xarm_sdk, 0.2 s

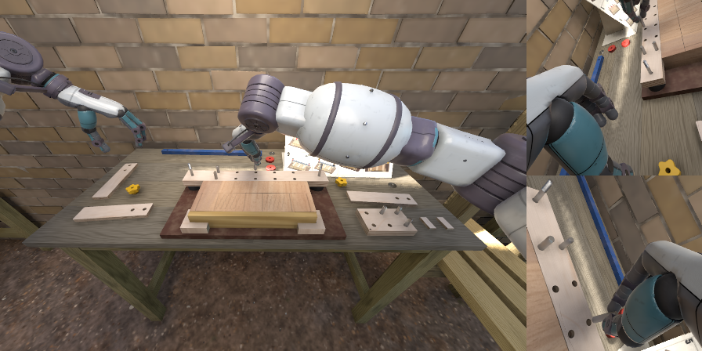R 749 116 123, 29 -21 -93, 73 68 7, 0, tips 23 46 153, 24 70 154, 9 55 79. L 690 529 175, 1 0 -100, -57 82 0, 68, tips 21 -14 153, 29 -102 155, 6 -102 155. Camera 263 13 426, 79 12 -60, 15 -99 0
right.set_servo_cartesian([749.0, 115.8, 123.1, 175.6, 20.7, 131.6])
right.set_gripper_position(0)
right.move_thumb(22.9, 45.7, 152.8)
right.move_index(24.4, 69.9, 154.3)
right.move_middle(9.0, 55.5, 78.6)
left.set_servo_cartesian([690.4, 529.2, 174.8, 179.9, 0.4, -145.1])
left.set_gripper_position(487)
left.move_thumb(21.4, -13.7, 153.0)
left.move_index(29.5, -102.3, 155.0)
left.move_middle(5.8, -102.2, 154.6)

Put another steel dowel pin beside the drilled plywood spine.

right.set_servo_cartesian([748.0, 115.7, 122.1, 175.6, 20.7, 131.6])
right.move_thumb(27.5, 63.9, 146.6)
right.move_index(27.1, 53.3, 148.1)
right.move_middle(9.0, 55.5, 79.3)
left.set_gripper_position(485)
left.move_thumb(21.5, -13.1, 153.1)
left.move_middle(5.9, -102.4, 154.7)
